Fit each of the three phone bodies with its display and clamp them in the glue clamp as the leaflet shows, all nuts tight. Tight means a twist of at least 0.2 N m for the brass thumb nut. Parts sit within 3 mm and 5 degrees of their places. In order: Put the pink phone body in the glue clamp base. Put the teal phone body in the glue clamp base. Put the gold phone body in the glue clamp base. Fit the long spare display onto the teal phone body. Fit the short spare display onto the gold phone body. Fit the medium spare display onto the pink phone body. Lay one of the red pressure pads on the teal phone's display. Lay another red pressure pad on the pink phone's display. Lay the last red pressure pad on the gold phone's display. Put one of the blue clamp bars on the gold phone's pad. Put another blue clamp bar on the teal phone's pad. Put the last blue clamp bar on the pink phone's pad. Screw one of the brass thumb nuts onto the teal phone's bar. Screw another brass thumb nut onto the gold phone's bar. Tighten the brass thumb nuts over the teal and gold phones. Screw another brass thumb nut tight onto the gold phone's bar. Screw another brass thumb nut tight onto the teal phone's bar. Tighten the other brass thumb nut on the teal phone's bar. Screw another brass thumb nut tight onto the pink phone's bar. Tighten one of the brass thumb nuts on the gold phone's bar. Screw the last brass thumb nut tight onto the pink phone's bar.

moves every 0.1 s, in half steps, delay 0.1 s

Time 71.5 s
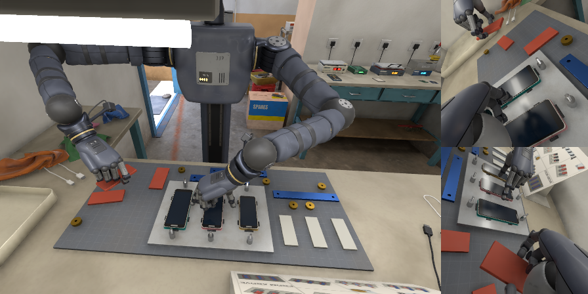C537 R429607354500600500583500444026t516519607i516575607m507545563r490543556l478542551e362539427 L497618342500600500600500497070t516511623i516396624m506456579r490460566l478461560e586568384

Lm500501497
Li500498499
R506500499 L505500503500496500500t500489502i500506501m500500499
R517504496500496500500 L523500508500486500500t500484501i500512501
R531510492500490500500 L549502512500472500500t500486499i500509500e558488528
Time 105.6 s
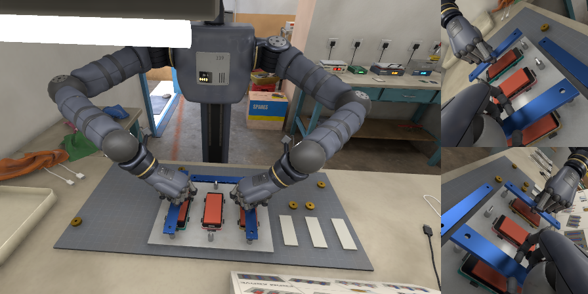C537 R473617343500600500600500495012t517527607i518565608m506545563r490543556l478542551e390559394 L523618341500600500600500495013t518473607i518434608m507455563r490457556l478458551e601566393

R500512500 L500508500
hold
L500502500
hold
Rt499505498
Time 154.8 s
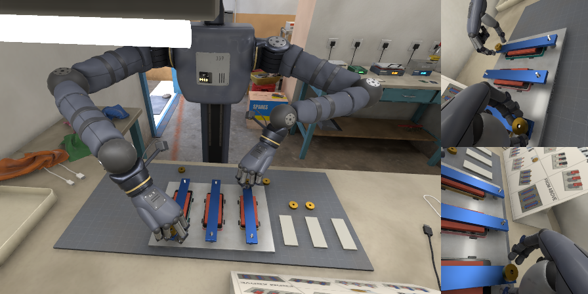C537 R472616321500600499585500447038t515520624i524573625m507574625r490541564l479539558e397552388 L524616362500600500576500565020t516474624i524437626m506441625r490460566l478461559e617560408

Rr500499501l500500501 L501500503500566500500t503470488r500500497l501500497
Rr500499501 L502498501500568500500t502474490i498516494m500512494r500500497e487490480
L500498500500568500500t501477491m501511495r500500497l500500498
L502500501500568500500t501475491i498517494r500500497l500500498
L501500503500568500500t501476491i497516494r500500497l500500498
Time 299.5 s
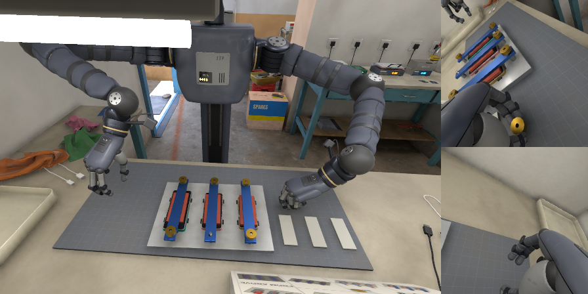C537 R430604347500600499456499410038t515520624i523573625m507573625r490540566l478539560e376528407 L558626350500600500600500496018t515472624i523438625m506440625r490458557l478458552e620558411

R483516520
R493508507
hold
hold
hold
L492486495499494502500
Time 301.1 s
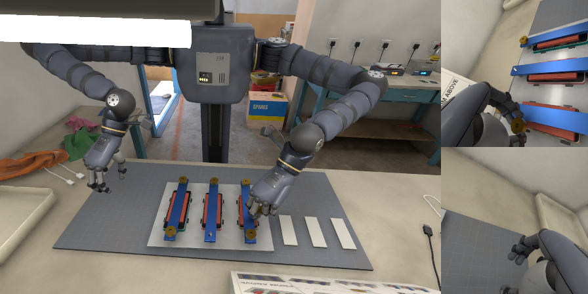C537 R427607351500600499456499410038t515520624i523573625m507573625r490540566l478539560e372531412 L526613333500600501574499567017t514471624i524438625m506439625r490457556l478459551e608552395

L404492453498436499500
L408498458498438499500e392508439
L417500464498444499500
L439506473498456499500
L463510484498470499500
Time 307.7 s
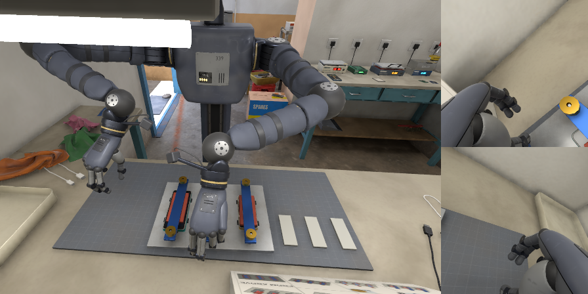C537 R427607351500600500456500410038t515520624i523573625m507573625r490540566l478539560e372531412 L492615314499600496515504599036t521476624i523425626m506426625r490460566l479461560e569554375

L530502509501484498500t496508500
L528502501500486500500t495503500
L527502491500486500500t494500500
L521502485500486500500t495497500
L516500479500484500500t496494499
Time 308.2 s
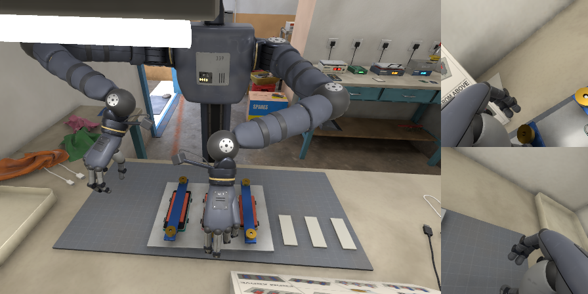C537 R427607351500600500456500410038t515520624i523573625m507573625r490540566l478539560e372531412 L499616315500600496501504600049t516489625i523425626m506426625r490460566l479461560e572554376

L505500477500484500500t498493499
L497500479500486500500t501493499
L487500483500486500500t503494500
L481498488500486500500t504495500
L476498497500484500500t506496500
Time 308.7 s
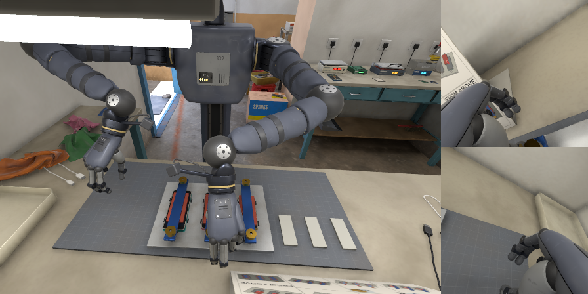C537 R427607351500600500456500410038t515520624i523573625m507573625r490540566l478539560e372531412 L500616310500600496487504599041t509481624i523425626m506426625r490460566l479461560e568555375

R497500501 L472498506500484500500t508498501
L474500514500486500500t508502501
L482502521500486500500t507507502e481496497
L493504526500484500500t504509501
R503500499 L506504528500484500500t501510501
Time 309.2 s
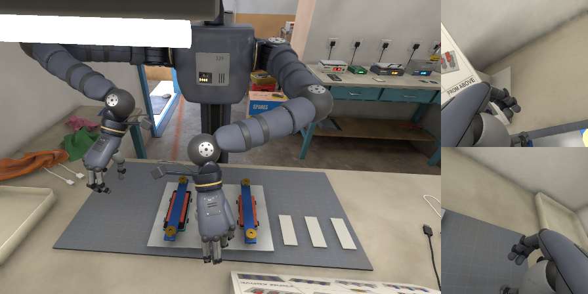C537 R427607351500600500456500410038t515520624i523573625m507573625r490540566l478539560e372531412 L495616312501600496473504596033t519473624i523425626m506426625r490460566l479461560e561555373

L513502527500484500500t498511501
L519502522501486498500t495509501
R502498501 L515500514501492498500t493506500
L508500505t492502500
Lt494499500
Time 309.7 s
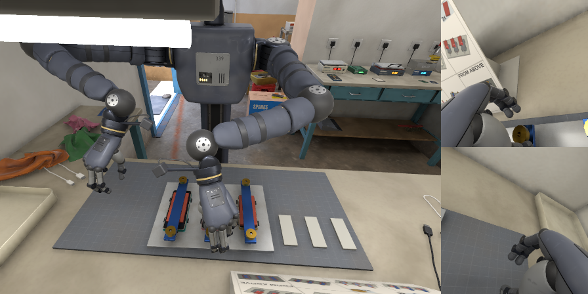C537 R427607351500600500456500410038t515520624i523573625m507573625r490540566l478539560e372531412 L498616317501600497463504593046t517486625i523425626m506426625r490460566l479461560e562555373

Lt496497500
L500500500t498496500
Lt499495499
L507500500t499494499
R500500500 L517500499t499493499
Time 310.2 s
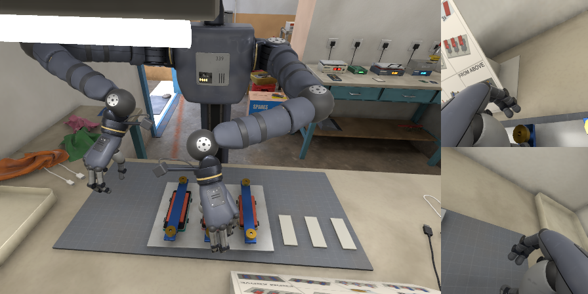C537 R427607351500600500456500410038t515520624i523573625m507573625r490540566l478539560e372531412 L498616317501600497463504593045t514486625i523425626m506426625r490460566l479461560e562555374

L523500493t500493500
L524500484500498500500t500492499
L518500479t501491499
L509500475t502490499
L497500475
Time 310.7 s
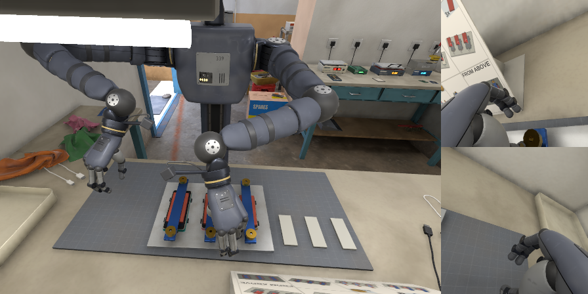C537 R427607351500600500456500410038t515520624i523573625m507573625r490540566l478539560e372531412 L503616314501600497462503592041t511482624i523425626m506426625r490460566l479461560e565556374

L488498478t504494500
L478500486500498500500t504498500
R499500502 L473500495t504501501
L473502504t504504501
L477502514t503506501e482498498
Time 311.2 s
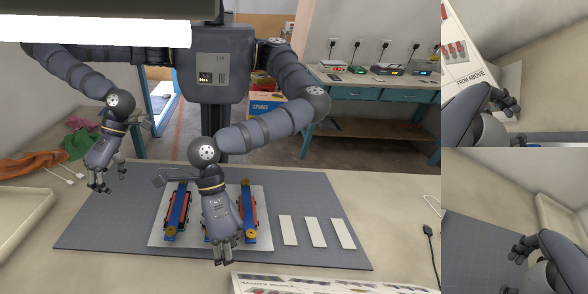C537 R427607351500600500456500410038t515520624i523573625m507573625r490540566l478539560e372531412 L499616310501600497461503592032t515472623i523425626m506426625r490460566l479461560e560556373

L483504523t502509501e491498499
L492502528500498500500t500511501e504496500
R502500501 L502504530t498512501
L514502526t495512501
L521502518t493509501
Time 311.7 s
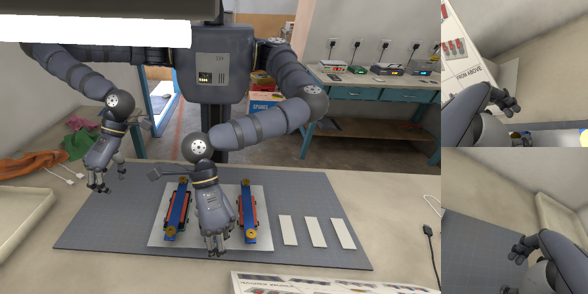C537 R427607351500600500456500410038t515520624i523573625m507573625r490540566l478539560e372531412 L496616315501600497460504592040t521480624i523425626m506426625r490460566l479461560e559555373

L528500508500498500500t492505500
L527498498t494500500
L524500489t496497500
L516500482t500495500
L509500478t502494500
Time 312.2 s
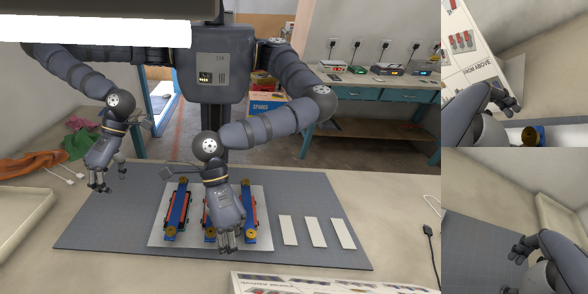C537 R427607351500600500456500410038t515520624i523573625m507573625r490540566l478539560e372531412 L503616315501600497460503591047t511487625i523425626m506426625r490460566l479461560e564555374

L499500476500498500500t503493500
L488500478t504494500
R498500499 L477500483t506493500
L470500491t508496500
R497500501 L470500502t508500500
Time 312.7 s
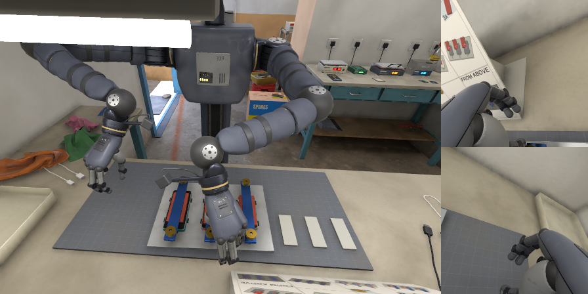C537 R427607351500600500456500410038t515520624i523573625m507573625r490540566l478539560e372531412 L502616310502600497459503591036t511476624i523425626m506426625r490460566l479461560e561556374

L473502513t507504500
L482502521500498500500t504506500
L487502527t502508501
L499504528500498500500t499510501e509496501
L509504527t496511502
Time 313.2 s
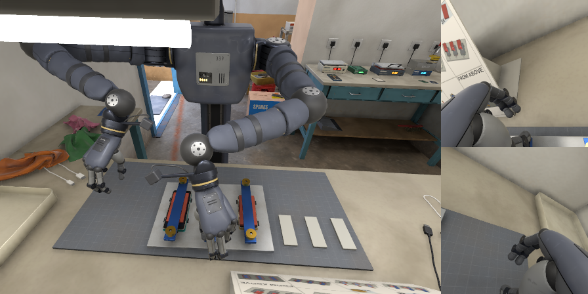C537 R427607351500600500456500410038t515520624i523573625m507573625r490540566l478539560e372531412 L496616313501600497458504591034t522475623i523425626m506426625r490460566l479461560e558556373

L520502520t494510501
R503500499 L526504512t492506501
L529502499500498500500t491502500
L527502491t492497500
L521502482t494493499
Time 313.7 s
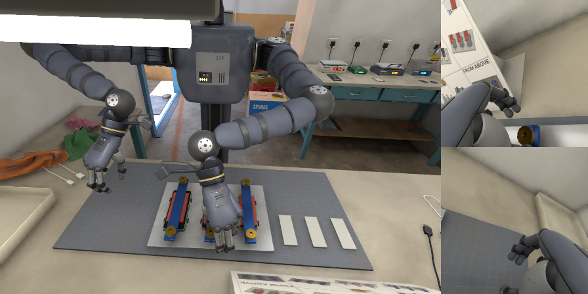C537 R427607351500600500456500410038t515520624i523573625m507573625r490540566l478539560e372531412 L501616316501600497457504590050t516491625i523425626m506426625r490460566l479461560e562556374

L511500476t497490499
L502500475t500489499
L488500478500498500500t503491500
R497500501 L479500484t505493500
L474502493t507495500
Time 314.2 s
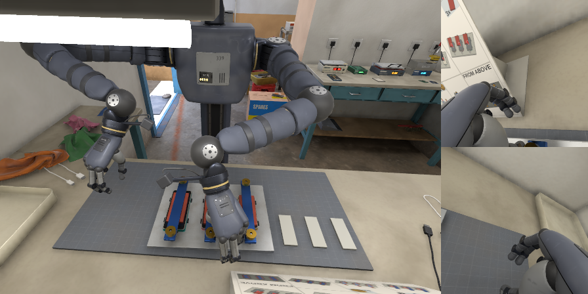C537 R427607351500600500456500410038t515520624i523573625m507573625r490540566l478539560e372531412 L503616311501600497456503590039t508479624i523425626m506426625r490460566l479461560e562556374

L472502503t508499500
L473502513t508503501
L480502520500498500500t506507501
L489502529t504509502e498496499
L501502529t501511502
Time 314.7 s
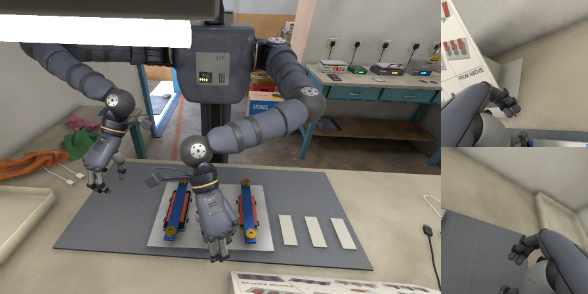C537 R427607351500600500456500410038t515520624i523573625m507573625r490540566l478539560e372531412 L497616312501600497455504589032t519473623i523425626m506426625r490460566l479461560e557556373

R502498501 L512502526t497511502
L521504518501498498500t495509501
L527502510t492506500
L528500501t491501499
R503500499 L527500491t491497499
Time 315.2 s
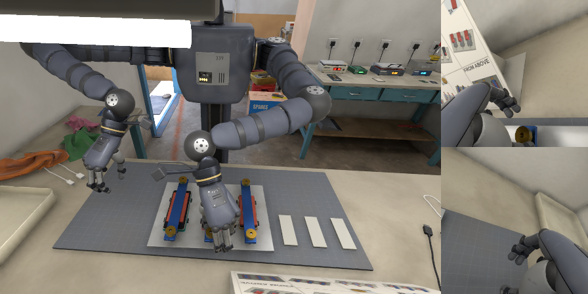C537 R427607351500600500456500410038t515520624i523573625m507573625r490540566l478539560e372531412 L500616317502600497454504589049t519489625i523425626m506426625r490460566l479461560e561556373

L521500482500498500500t494493499
L515500476t497490499
L511500483t501490500
L516500501t504491500
R497500501 L510500521t504495500
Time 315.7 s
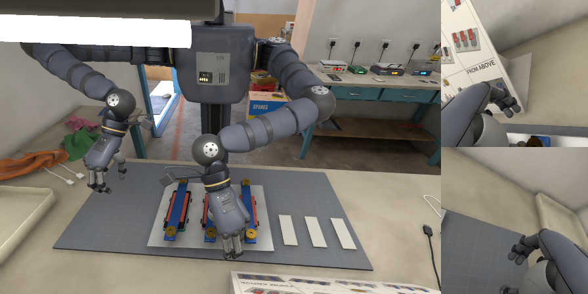C537 R427607351500600500456500410038t515520624i523573625m507573625r490540566l478539560e372531412 L505616313502600497454503589041t511481624i523425626m506426625r490460566l479461560e563556374

L498500537t503500500
L475500536502498501500e489496498
L452502524505498503500t501502501
L451502509506498502500
R500500500 L475502503504500500500
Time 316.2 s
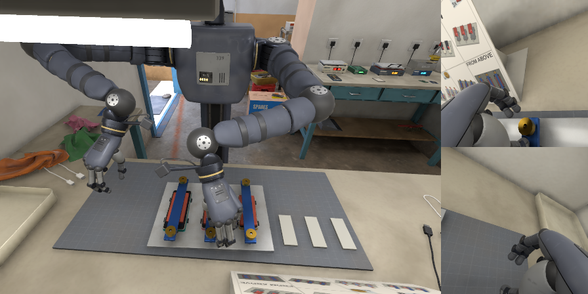C537 R427607351500600500456500410038t515520624i523573625m507573625r490540566l478539560e372531412 L499616320500600499453501588040t514480624i523425626m506426625r490460566l479461560e562556374

R503500499
hold
hold
hold
hold
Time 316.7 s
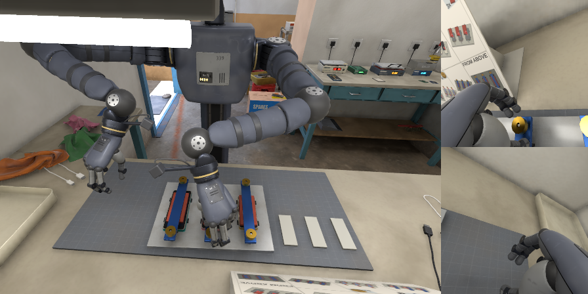C537 R427607351500600500456500410038t515520624i523573625m507573625r490540566l478539560e372531412 L497616320500600500453500588040t515480625i523425626m506426625r490460566l479461560e560556373

L498498499
hold
hold
hold
L499500502500502500500t500494500i501505500m501504500
L499500502500504500500i501506500m501505500
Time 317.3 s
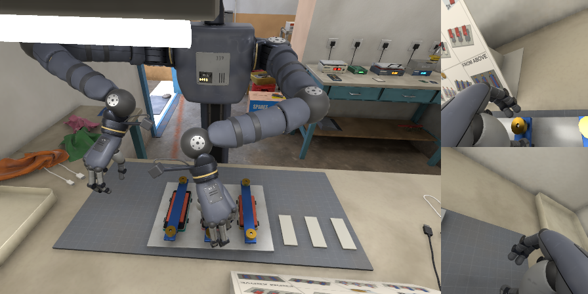C537 R427607351500600500456500410038t515520624i523573625m507573625r490540566l478539560e372531412 L497616320500600500453500588040t515480625i523425626m506426625r490460566l479461560e559556373

L500500500500504500500t500494500i500506500m500505500
L500500500500504500500t500494500i500506500m500505500
L500500500500506500500t500494500i500506500m500505500
L500500500500510500500t500494500i500506500m500505500
L501500498500518500500t500500499i500507499m500505500
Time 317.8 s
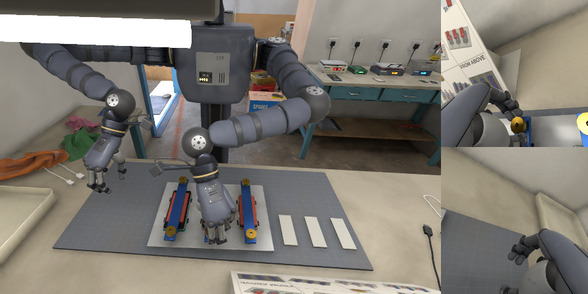C537 R427607351500600500456500410038t515520624i523573625m507573625r490540566l478539560e372531412 L497616320500600500457500590023t515472625i524435626m507434625r490460566l479461560e560556373

L501500498500526500500i500502499m500505500
L500500500500540500500t501488497i499505499m500503499
L501500503499554502500t502472491i498511496m499507496r500500498l500500498e548490507
L501500503499562502500t504462484i497518493m499513493r500500497l500500497
L500500500500566500500t503468487i497517494m499511494r500500497
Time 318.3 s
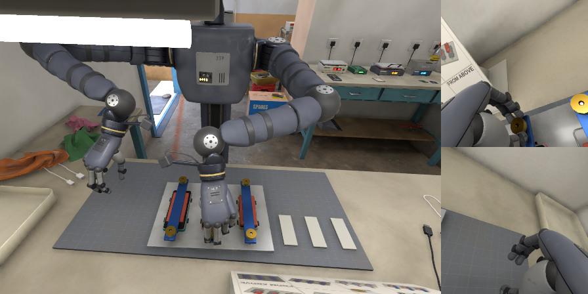C537 R427607351500600500456500410038t515520624i523573625m507573625r490540566l478539560e372531412 L497616320500600500486500599017t515470625i524437626m506438625r490460565l479461559e568555375

L499500497500566500500t503467486i496519493m500513494r500500497l501499497
L499500497501566503500t501464483i496520492m500514493r500500497e539490510
L498500499501566503500t500462481i496521491m500514493r500500497l501499498
L498500499500566500500r500500497l500500498
R497500501 L497500498500566500500l500500498
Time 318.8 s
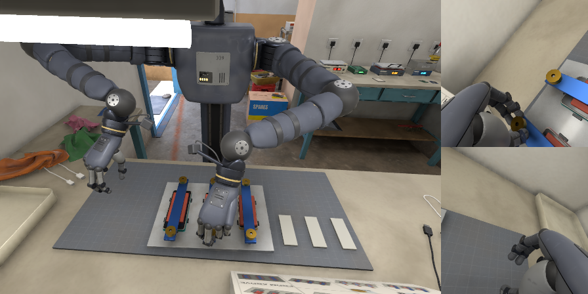C537 R427607351500600500456500410038t515520624i523573625m507573625r490540566l478539560e372531412 L497616320500600500544500590014t519468624i524438626m505440624r490460560l479460555e579553378

L497498498500566500500t498463482i497522491r500499497l500500498
L496500500499566502500
L494500501499568502500t493463482m502511494l500499499
L494500501502568501500
L493500503502568501500t491464482r499499499l500499499
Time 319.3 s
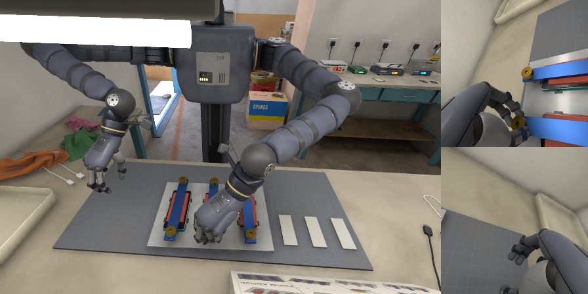C537 R427607351500600500456500410038t515520624i523573625m507573625r490540566l478539560e372531412 L497616320500600499587500549012t523467624i525438626m504441623r490459557l479460552e581555378

L495500504500568500500
L495500504500568500500t490463481m500511495r500498499
R502500501 L497500505500568500500
L496498507502564501500t488463481e431498485
R500500500 L497498508503544499500t485464481
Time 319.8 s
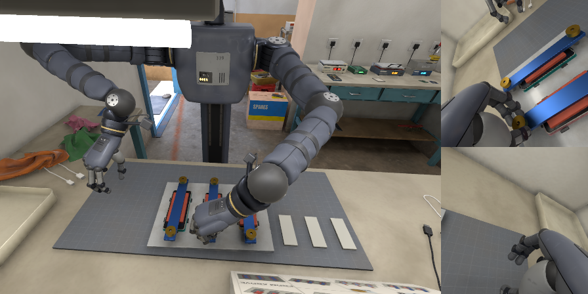C537 R427607351500600500456500410038t515520624i523573625m507573625r490540566l478539560e372531412 L497616319499600499600501492012t525467624i526437626m505442623r490457556l478459551e569561376

hold
Li496515493m500516492
hold
Lt492472487i497511495m500513494
L498498496500500500500t495491497i499504499m500505498
L498498496500494500500t500501500i500499500m500499500
